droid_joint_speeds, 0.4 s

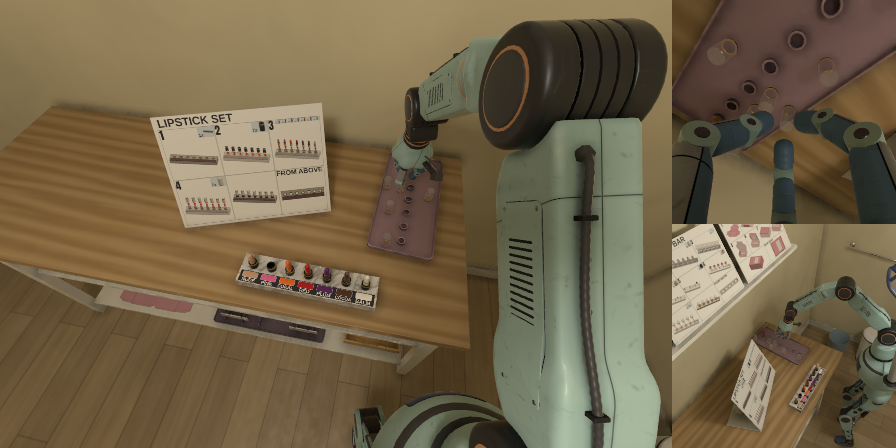R joints 0 40 88 -4 35 -83, 605 -6 130, 20 -4 -98, 5 100 -3, 20, tips 0 -18 146, 16 9 146, -15 9 146. Torso joints 305. Base. Head -3 56. Camera 41 207 746, 56 -3 -83, -5 -100 0

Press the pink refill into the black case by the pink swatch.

[0.22, 0.33, -0.67, 0.19, 0.26, -0.71, 0.86, 0.000, 0.000, 0.000, 0.000, 0.000, 0.000, 0.000, 0.000, 0.000, 0.000, 0.000, 0.000, 0.000, 0.00, 0.00]
